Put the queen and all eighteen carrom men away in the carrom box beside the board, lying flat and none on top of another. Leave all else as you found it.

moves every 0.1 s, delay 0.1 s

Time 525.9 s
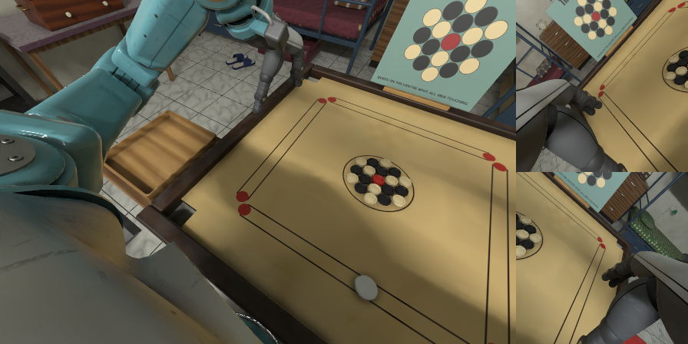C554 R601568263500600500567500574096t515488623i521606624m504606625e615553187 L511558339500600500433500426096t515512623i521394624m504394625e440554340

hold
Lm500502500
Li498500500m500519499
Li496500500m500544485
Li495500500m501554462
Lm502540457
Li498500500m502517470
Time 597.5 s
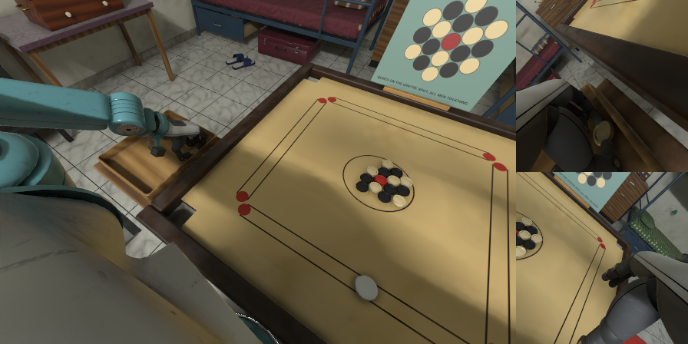C554 R601568263500600500567500574096t515488623i521606624m504606625e615553187 L453620354500600500434500425014t517474606i517434608m507456564e385534302

hold
hold
Li501504498
Lt500499500i500501500
Lt500501500i500499500
Lt500502500
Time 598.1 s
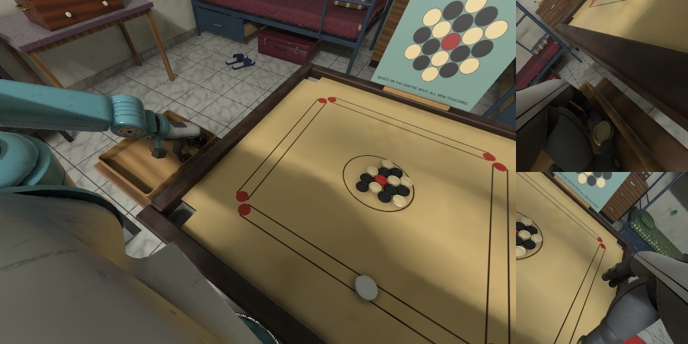C554 R601568263500600500567500574096t515488623i521606624m504606625e615553187 L453620354500600500434500425015t517475607i518433608m507456564e385535303

Lt500503500i500498500
Lt500503500i500497500
Lt499504500i499495500
Lt499502500i499495500
hold
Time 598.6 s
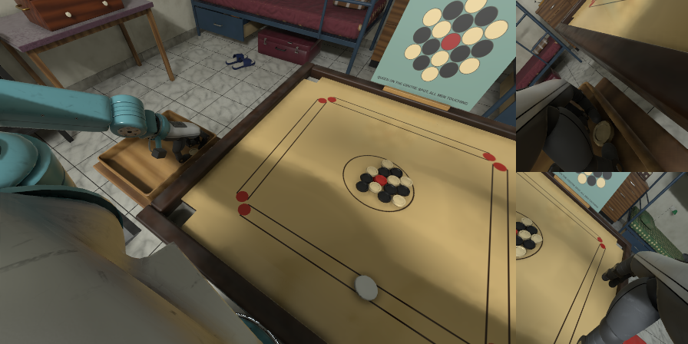C554 R601568263500600500567500574096t515488623i521606624m504606625e615553187 L453620354500600500434500425022t516480607i517429607m507456564e385535303

hold
hold
Li500499501
hold
Li500500501
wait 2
L500497500
L500493500
L500486500m500500502e496498493
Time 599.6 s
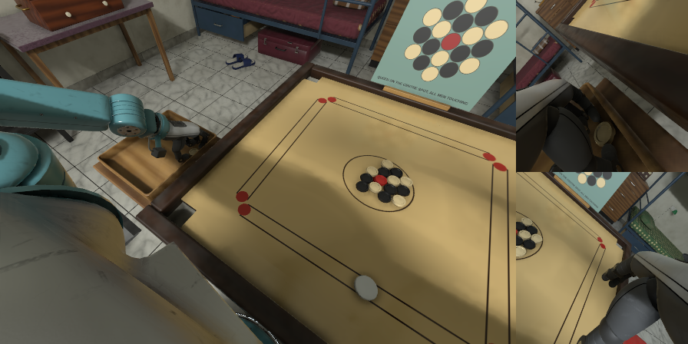C554 R601568263500600500567500574096t515488623i521606624m504606625e615553187 L453619354500600500434500425023t516479607i517428608m507456564e385534302

L500479500m500501506
L501470500m500500506
L504465500m500500506
L515461498500501500500t501499500m500500504
L526462496500502500500m500500503
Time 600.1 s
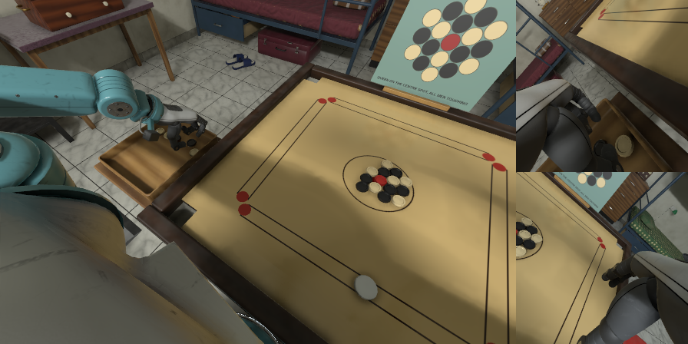C554 R601568263500600500567500574096t515488623i521606624m504606625e615553187 L456603354500600500434500425022t516479607i517428608m507456572e383531298

L540471494500504500500e510507520
L549482493500507500500t500502500i500498500
L554491494500509500500
L555494493500511500500
L555497493500512500500
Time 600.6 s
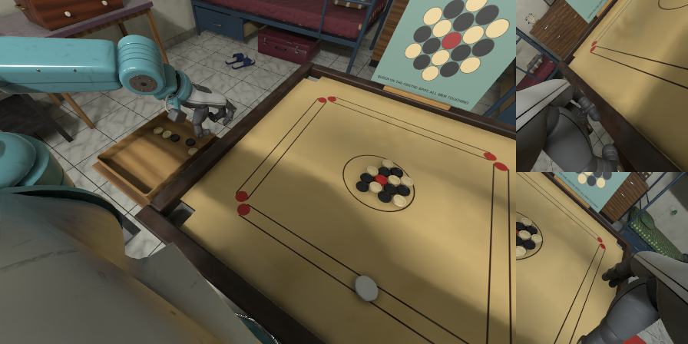C554 R601567263500600500567500574096t515488623i521606624m504606625e615552187 L480593351500600500424500435024t517481607i517426608m507456574e393534314

L556499493500514500500
L556499493500515499500e542506537
L556499493500516499500
L555498493501516499500
L554501492500516500500
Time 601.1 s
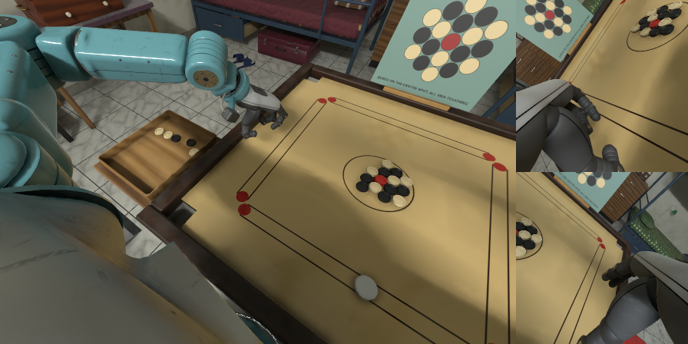C554 R601568263500600500567500574096t515488623i521606624m504606625e615553187 L510593347500600500409500458025t517481607i517426608m507456574e416539334

L554500493500517500500
L555499493500517499500
L555499493500515499500
L554500492500514500500
L554500492501513499500
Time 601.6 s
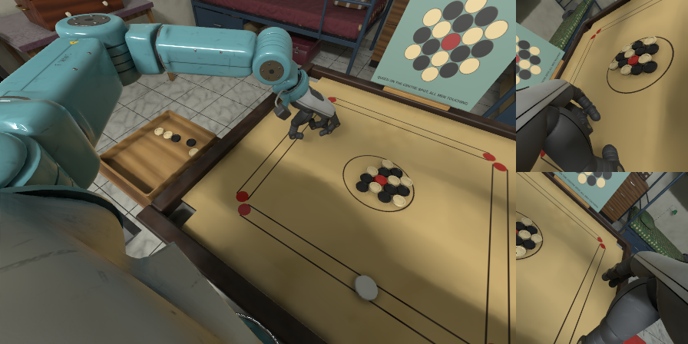C554 R601568263500600500567500574096t515488623i521606624m504606625e615553187 L539593343499600499401499485025t517481607i517426608m507456574e443541342

L555500493501512499500e554501501
L555502493500510499500
L555502493500508499500
L555505493500505499500
L554506493501503500500
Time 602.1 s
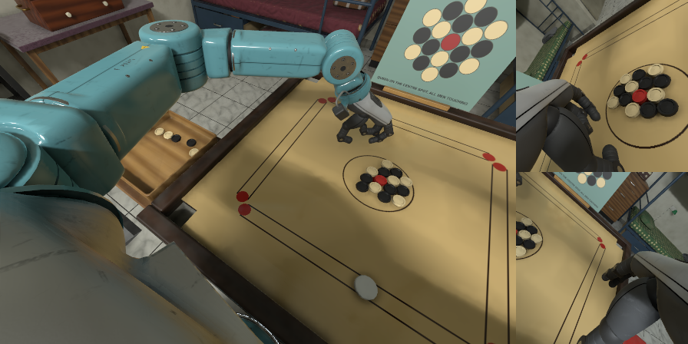C554 R601568263500600500567500574096t515488623i521606624m504606625e615553187 L568594340500600499400500503025t517481607i517426608m507456574e473544340

L548511494
L540515495e541506480
L527521498
L515523499
L505522500500500499500
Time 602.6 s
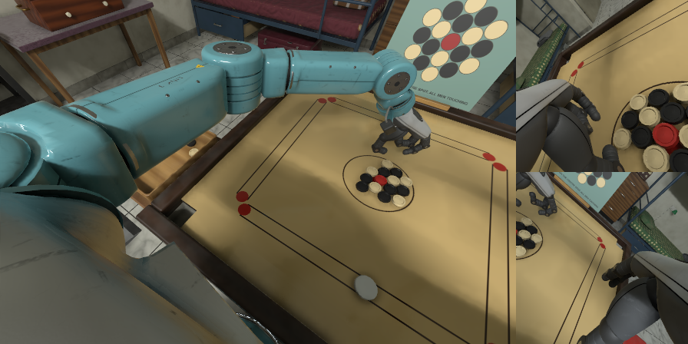C554 R601568263500600500567500574096t515488623i521606624m504606625e615553187 L586603337499600500400499504025t517481607i517426608m507456574e492548330

L501516501
L500509501
hold
hold
hold
L499505499
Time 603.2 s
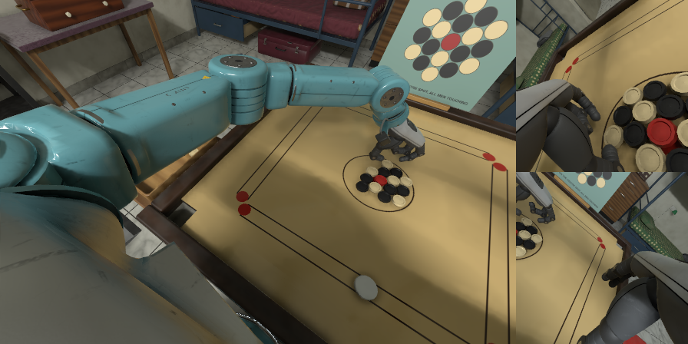C554 R601568263500600500567500574096t515488623i521606624m504606625e615553187 L587607337500600500400500504025t517481607i517426608m507456574e493551329

L498510499
L499511499
L500509499
L500506498
hold
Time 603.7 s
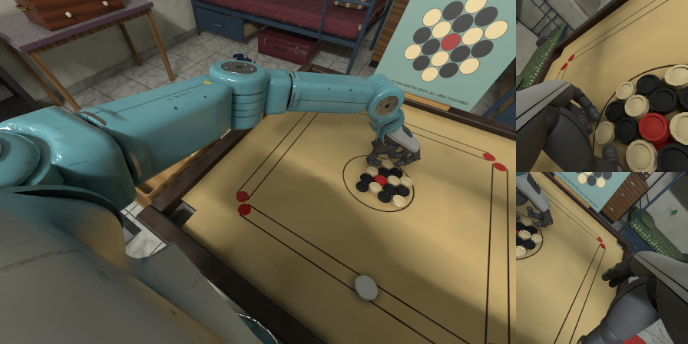C554 R601568263500600500567500574096t515488623i521606624m504606625e615553187 L587611337500600500400500504025t517481607i517426608m507456574e493553329

L499502500
Li499499500
Lt500495500i500505500
hold
hold
L500501500i500505500
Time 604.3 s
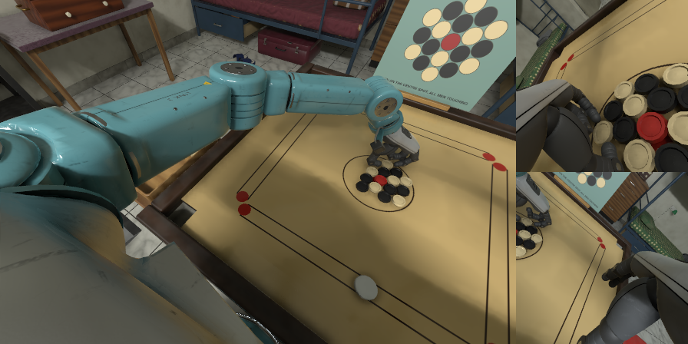C554 R601568263500600500567500574096t515488623i521606624m504606625e615553187 L586612337500600500400500504018t517476607i517430608m507456574e492553329

Lt500498499i500505500
Li501505500
Lt500501500i500501500
Lt500499499i500502499m500500498
Lt500498499m500500497
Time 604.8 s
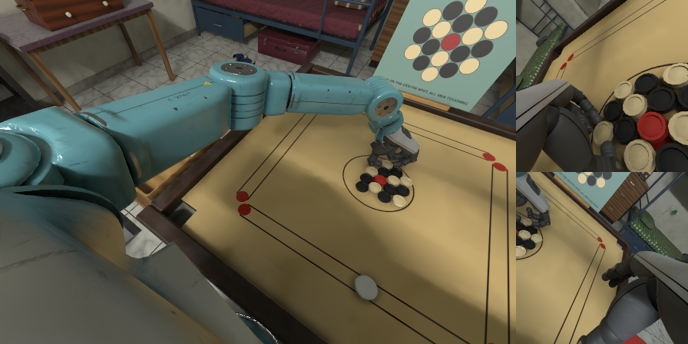C554 R601568263500600500567500574096t515488623i521606624m504606625e615553187 L586612337500600500400500504016t517476606i517434607m507456573e493553329

Lt501496499i501503499m500500497
Lm500500497
Li500504499m500500497
L500497500m500500497
L500493500t500498499m500500497
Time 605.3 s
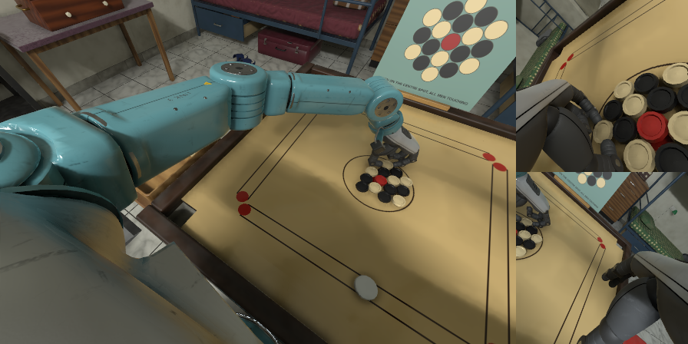C554 R601568263500600500567500574096t515488623i521606624m504606625e615553187 L586612336500600500400500504014t517474606i517433607m507456568e493553329

L500491500
L500490500m500500497
L500488500
L499484500e498488504
L494479501
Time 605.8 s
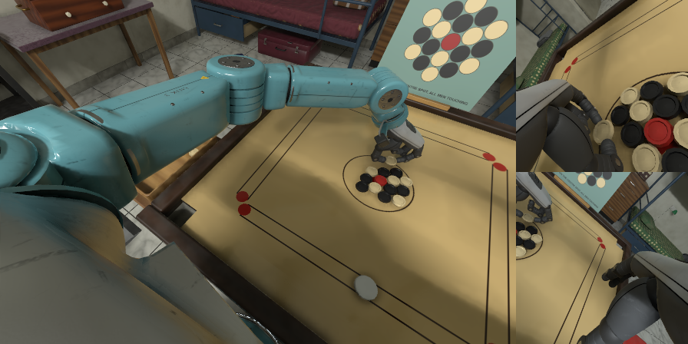C554 R601568263500600500567500574096t515488623i521606624m504606625e615553187 L586606336500600500400500504014t517474606i517433607m507456564e492549330

L487476502
L475478504
L464482507
L454487509500499500500
L448491510e448492517
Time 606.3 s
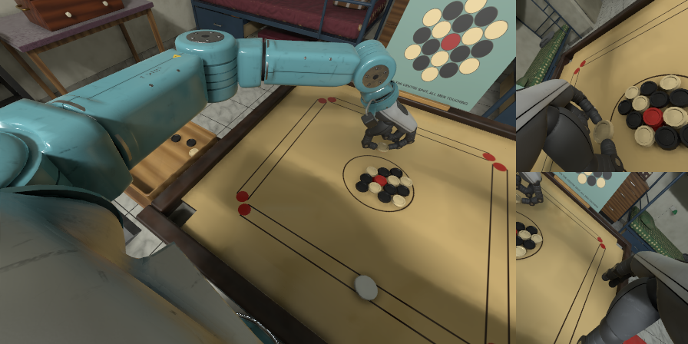C554 R601568263500600500567500574096t515488623i521606624m504606625e615553187 L571595339501600501400501503014t517474606i517433607m507456564e476544339

L445494510499498501500
L445496509499496501500
L444498509499495500500
L444499510499494500500
L444500510499493501500
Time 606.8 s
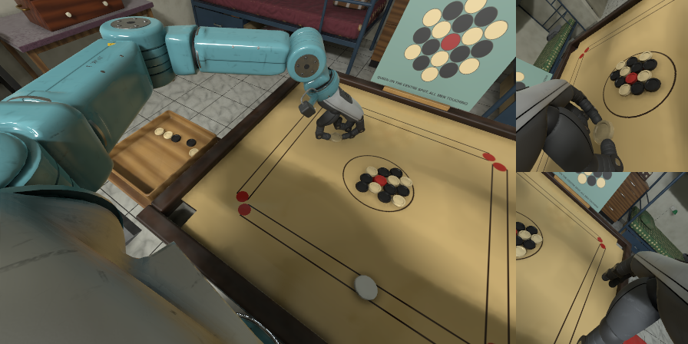C554 R601568263500600500567500574096t515488623i521606624m504606625e615553187 L542593344501600500400501496014t517474606i517433607m507456564e446542342

L445500509500492501500
L446500509500491501500
L446500510499491501500
L446501510499490501500
L446500509500490500500
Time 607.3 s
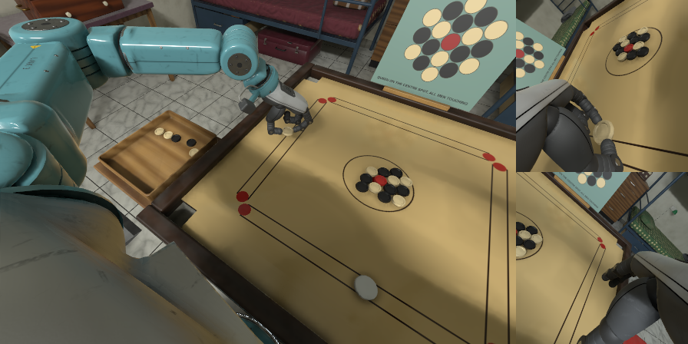C554 R601568263500600500567500574096t515488623i521606624m504606625e615553187 L514593349500600500402500479014t517474606i517433607m507456564e419540335

L445500509500490500500
L445500510499490501500
L446500510499490501500
L445500509500490501500
L446500509500490500500e467494463
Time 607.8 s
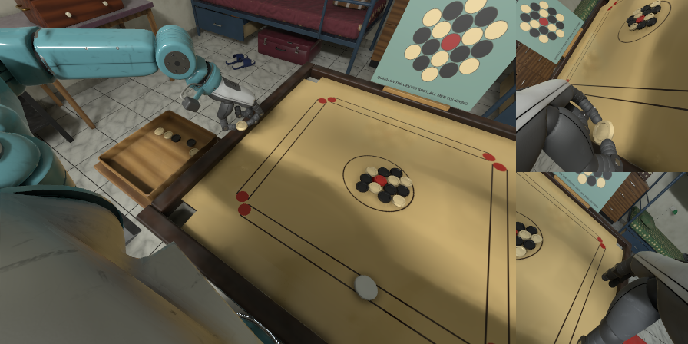C554 R601568263500600500567500574096t515488623i521606624m504606625e615553187 L485593354500600500408500462014t517474606i517433607m507456564e396535318

L446500509500490500500
L447500509500490500500
L446500509500491501500e479495465
L445502509499492501500
L446503510499493500500
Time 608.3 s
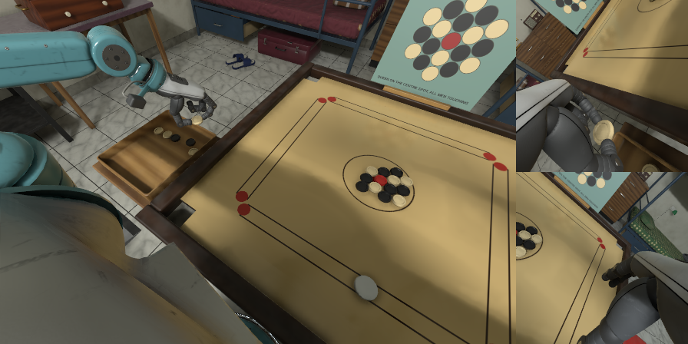C554 R601568263500600500567500574096t515488623i521606624m504606625e615553187 L456593359500600500415500447014t517474606i517433607m507456564e384532299

L446504509500494500500
L446504510500494501500e491504475
L446506510500496501500
L448510509500497500500
L452519508
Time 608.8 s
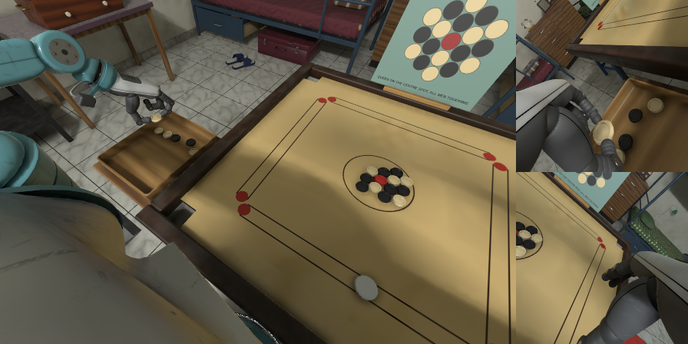C554 R601568263500600500567500574096t515488623i521606624m504606625e615553187 L427596363501600500421500439014t517474606i517433607m507456564e379534287

L459529507
L474536505500500501500
L489538502
L497534501t499498499i501504499m500499500
L499527501
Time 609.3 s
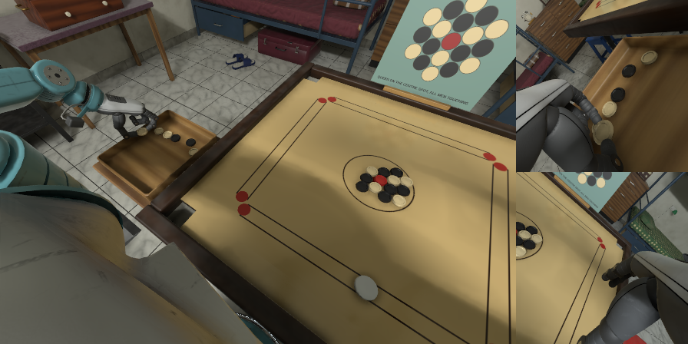C554 R601568263500600500567500574096t515488623i521606624m504606625e615553187 L415613365500600500421500439014t517474606i517433607m507456564e380540288

L500519500
L500512500
L500508500
L500505500
L500502500
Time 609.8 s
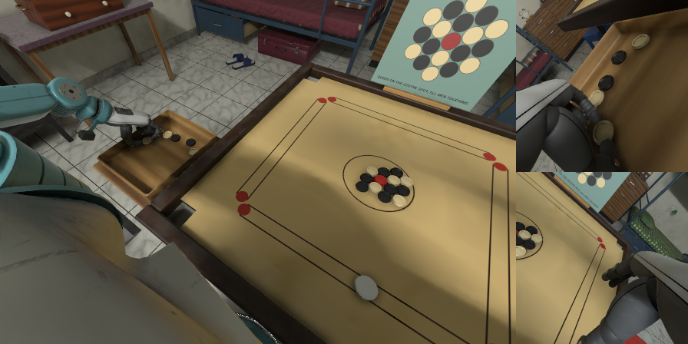C554 R601568263500600500567500574096t515488623i521606624m504606625e615553187 L415620365500600500421500439014t517474607i518433608m507455564e380542290

L500501500
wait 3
Lt500499499i500502499
Lt500501500i500501500
Li500499500
Lt500502500i500498500
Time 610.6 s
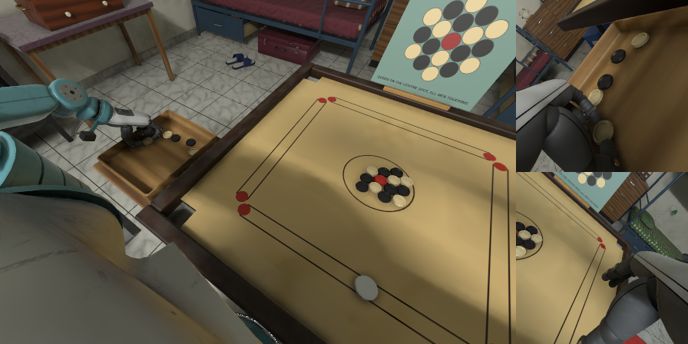C554 R601568263500600500567500574096t515488623i521606624m504606625e615553187 L415620365500600500421500439015t517475607i518433608m507455564e380542290

Lt500502500i500497500
Lt500503500i500497500
Lt499503500i499497500
hold
hold
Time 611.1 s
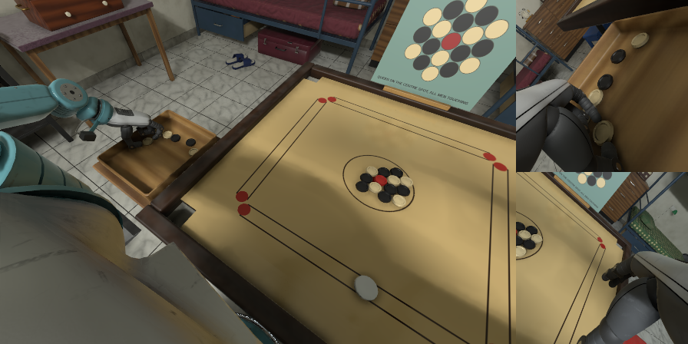C554 R601568263500600500567500574096t515488623i521606624m504606625e615553187 L415620365500600500421500439022t516479607i517428607m507455564e380542290

Li500499500
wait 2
L500497500
L500493500i501499500
L500486500i500499500m500501504
L500479500t501500500m500500506
L501471499m500500506
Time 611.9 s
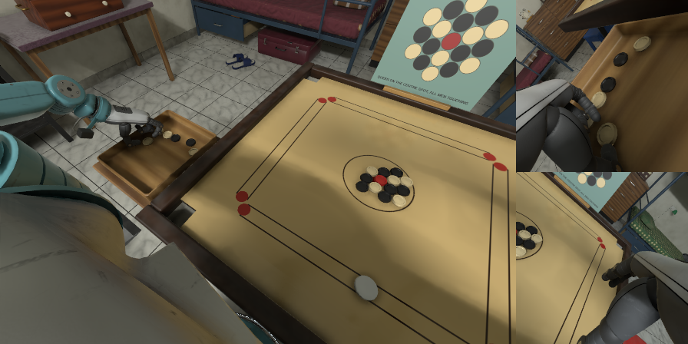C554 R601568263500600500567500574096t515488623i521606624m504606625e615553187 L415616365500600500421500439022t516479607i517427607m507456567e380540289

L503466499m500500505e497492491
L513462496m500501504
L523463493500499500500
L536471489500498500500
L546481486500496500500
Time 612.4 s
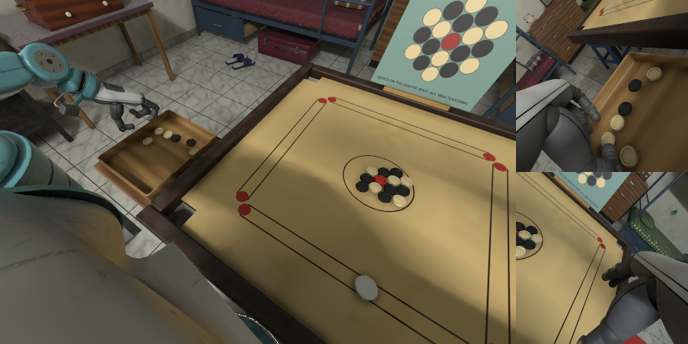C554 R601568263500600500567500574096t515488623i521606624m504606625e615553187 L422598363500600500422500438022t517479607i517427607m507457574e379533285

L551490484500495500500e502487506
L552494484500493499500t500502500i500498500
L553496484500491499500
L554498483499490499500e508500523
L553499483499490499500
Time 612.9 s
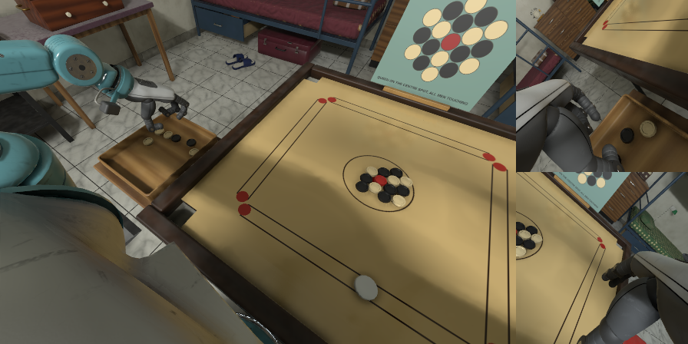C554 R601568263500600500567500574096t515488623i521606624m504606625e615553187 L449593355499600500430500429025t517481607i517425608m507457574e381528293

L552500483500489499500
L551499483500487500500i499500500
L551499484500486500500
L551499485500487499500
L552500485500487499500
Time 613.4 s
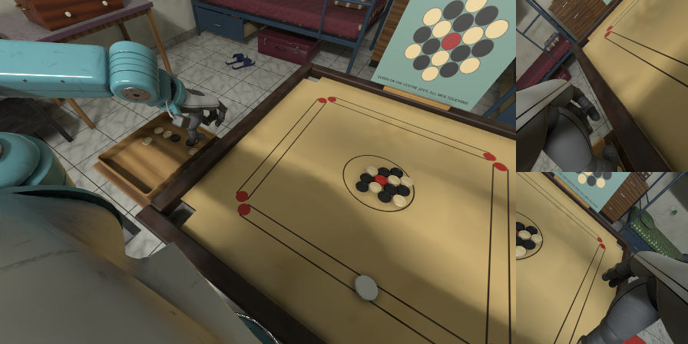C554 R601567263500600500567500574096t515488623i521606624m504606625e615553187 L476593346499600500446499416025t517481607i516425608m507457574e394535316

L552500484500487500500e560514554
L551501483500487500500
L551500482501487500500e575512541
L553501483500488500500
L554500484500489500500
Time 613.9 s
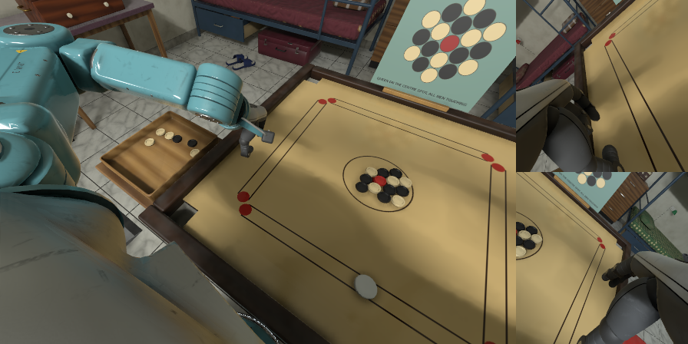C554 R601569263500600500567500574096t515488623i521606624m504606625e615553187 L504594338500600500468500405025t517481607i516425608m507457574e431543340

L552500483500490500500e576508512
L551501482500491500500
L551501482500493500500e569493498
L551501482500494500500e565480493
L551501483500496500500e561475488
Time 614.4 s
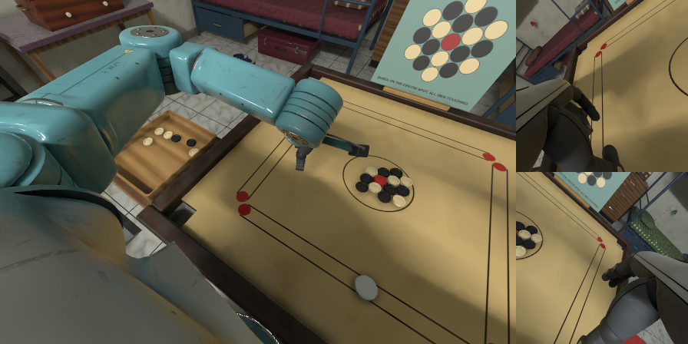C554 R601568263500600500567500574096t515488623i521606624m504606625e615553187 L531594329500600500484500401025t517481607i516425608m507457574e468541341

L551503483500497500500
L550506484e549498480
L545511485500500499500
L537515488
L524521493
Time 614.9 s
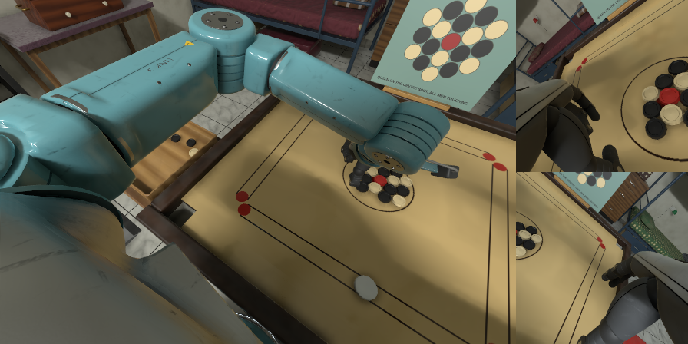C554 R601568263500600500567500574096t515488623i521606624m504606625e615553187 L557597320499600500488500401025t517481607i516425608m507457574e493540331

L513523497
L505521499
L502515500
L500508500
L500503500
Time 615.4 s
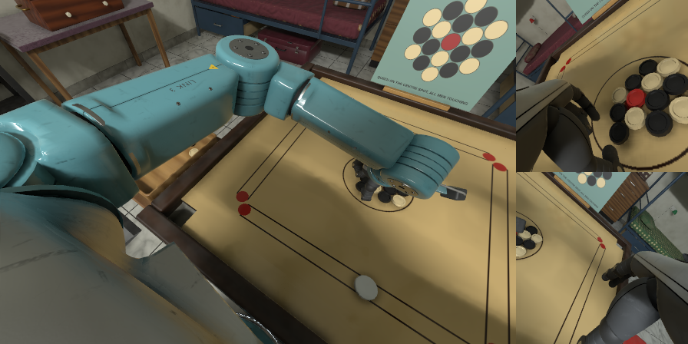C554 R601568263500600500567500574096t515488623i521606624m504606625e615553187 L562607319500600500488500401025t517481607i516425608m507457574e496545328

hold
hold
hold
L499505501
L500510502e500502499
L500511502
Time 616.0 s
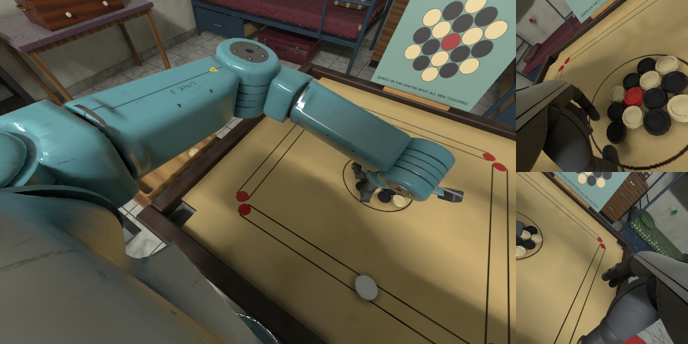C554 R601568263500600500567500574096t515488623i521606624m504606625e615553187 L562609319500600500487500401025t517481607i516425608m507457574e496546328

L501508500
L502505500
L503502500
L504501499
L505500499
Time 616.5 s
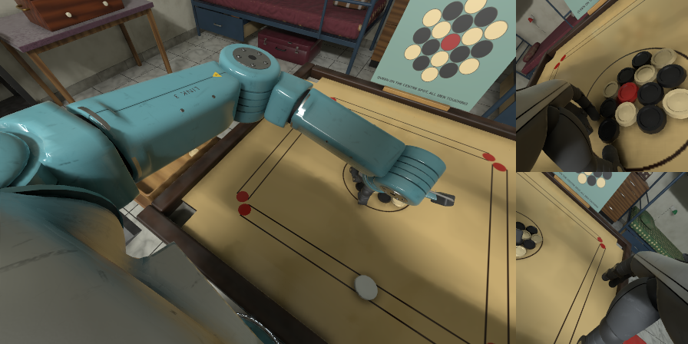C554 R601568263500600500567500574096t515488623i521606624m504606625e615553187 L563612320500600500488500401025t517481607i516425608m507457574e497548327

L505500499
L504501500
hold
hold
Lt500498500i500503500
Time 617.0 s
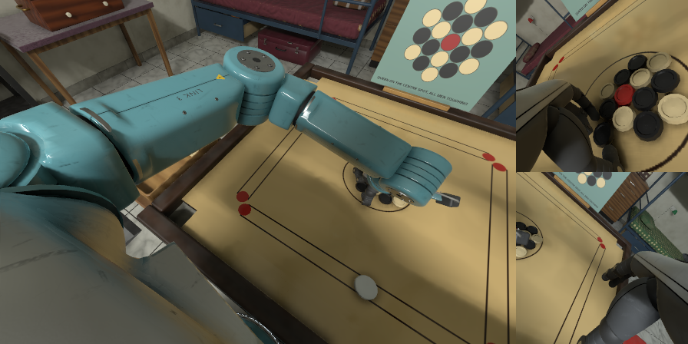C554 R601568263500600500567500574096t515488623i521606624m504606625e615553187 L565612319500600500487500401025t517481607i516425607m507457574e498548327

Lt500495500i500505500
hold
Li500505501
Li500505501
Lt501498500i501505501
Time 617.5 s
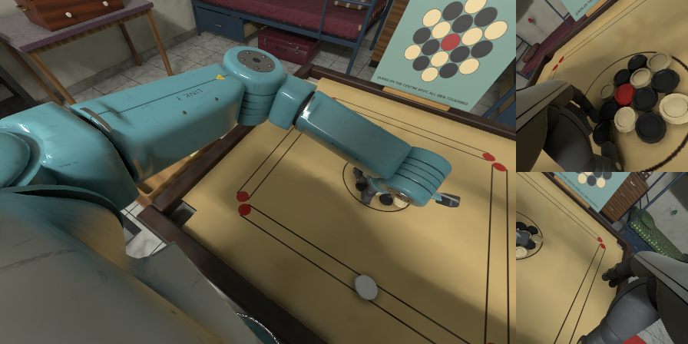C554 R601568263500600500567500574096t515488623i521606624m504606625e615553187 L565612319500600500487500401017t517476607i517431608m507457574e498548327

Lt501497500i501505500
Lt500500499i500501499
Lt499499499i500502499m500500498
Lt499498499i500503499m500500497
Lt500496499m500500497
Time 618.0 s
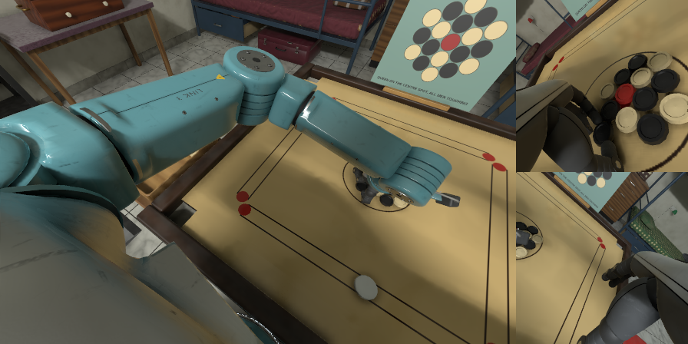C554 R601568263500600500567500574096t515488623i521606624m504606625e615553187 L565612319500600500487500401015t517476606i517434607m507457573e498548327

Li501504499m500500497
Lm500500497
Lm500500497
Lm500500497
hold
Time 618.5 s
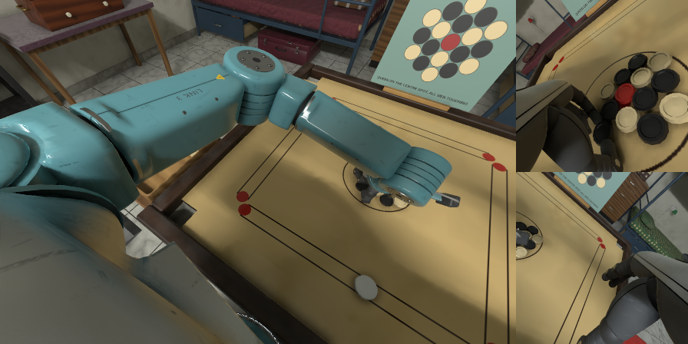C554 R601568263500600500567500574096t515488623i521606624m504606625e615553187 L565612319500600500487500401014t517474607i518434608m507457568e498548327

L500499500m500499498
L500495500
L500492500
L500491500
L500489500
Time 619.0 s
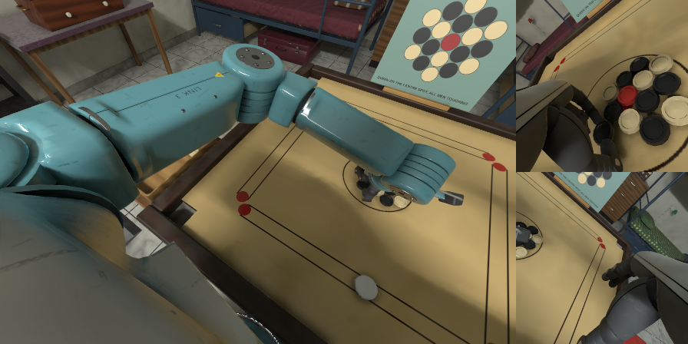C554 R601568263500600500567500574096t515488623i521606624m504606625e615553187 L565609319500600500487500401014t517474607i518434608m507456565e498546327

L500486500
L497483502
L493478505e494485507
L485476511
L475479517
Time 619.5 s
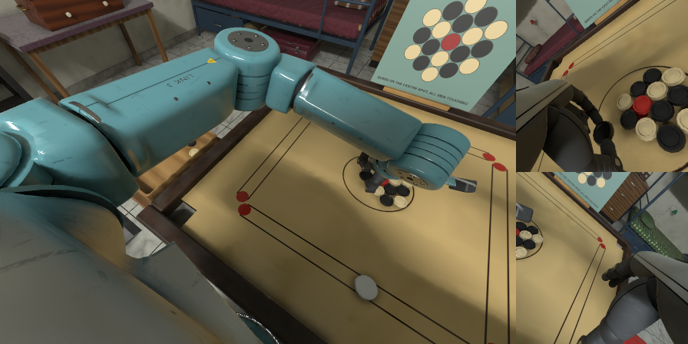C554 R601568263500600500567500574096t515488623i521606624m504606625e615553187 L562599321500600500487500401014t517474607i518434608m507456565e494540330

L465484522
L459489526e457491521
L455494526500501500500
L453496526500503501500
L452498525500503501500e444495513
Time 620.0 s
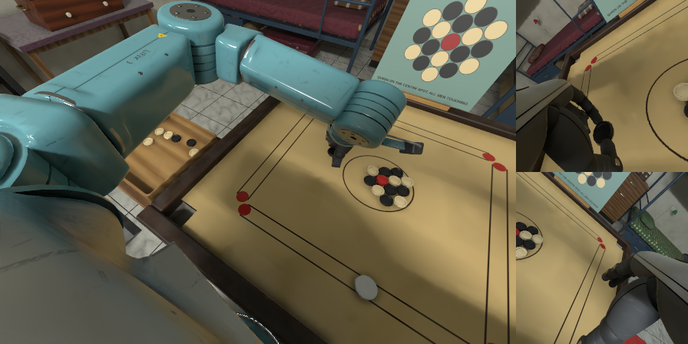C554 R601568263500600500567500574096t515488623i521606624m504606625e615553187 L543594333501600500486500401014t517474607i518434608m507456565e476537339

L451498524500504500500
L450499522500504500500
L450500521500504501500
L450500520500505501500
L449500519500506501500e435498486
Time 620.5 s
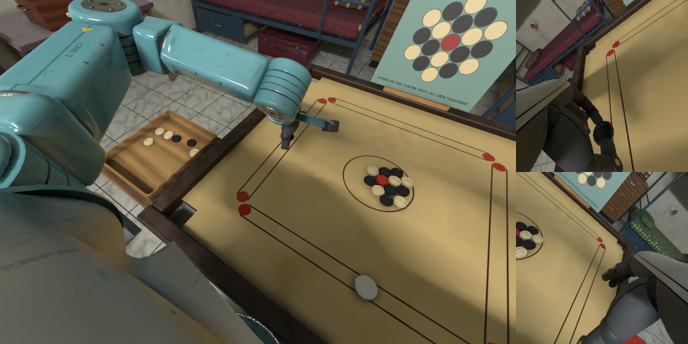C554 R601568263500600500567500574096t515488623i521606624m504606625e615553187 L514593346500600500477500403014t517474607i518434608m507456565e438536342

L448501517499506501500
L449500515500506500500
L448500513500506500500
L447500512500505500500
L447501512500505500500e447505456
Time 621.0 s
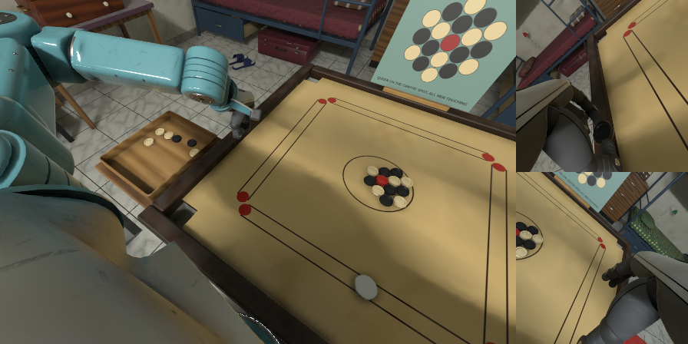C554 R601569263500600500567500574096t515488623i521606624m504606625e615553187 L486594354500600500467500406014t517474606i518434608m507456565e405537326

L446501510500506500500
L446500509500505500500e458506448
Re499499500 L446500507500505500500
L446502505499504500500e472502450
L445502503500504500500
